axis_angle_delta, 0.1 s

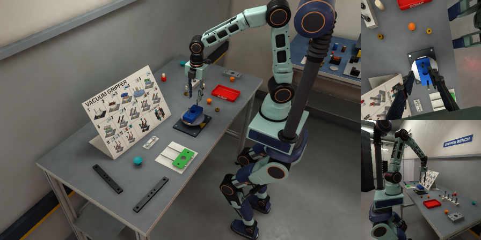R 403 153 1012, 1 0 -100, -100 -1 -1, 44. Base. Camera -167 1172 1857, 41 -63 -65, -84 -54 0

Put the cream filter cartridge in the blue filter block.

position: 1.8 -4.6 0.5; rotation: -0.27 0.92 0.30 0.3
